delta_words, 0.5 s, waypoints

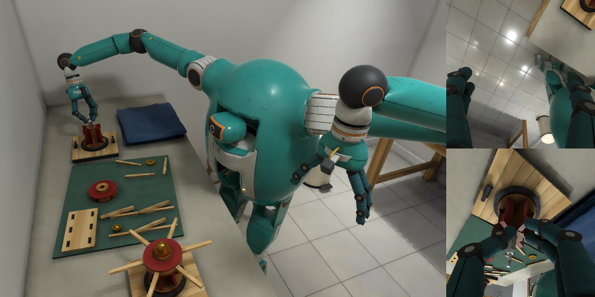R -539 660 1142, 24 94 -23, 53 8 85, 11, tips 0 -14 145, 12 13 146, -12 14 147. L 230 426 461, 0 100 0, -75 0 66, 126, tips 0 75 145, 12 -74 147, -12 -74 147. Base. Camera 792, 2 57 82, 100 -4 0

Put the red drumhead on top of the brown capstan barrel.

R right 10 up 50 near 22 ccw 4 tipleft 2 open 34t500479500i500522500m500521500 L right 0 B500500500
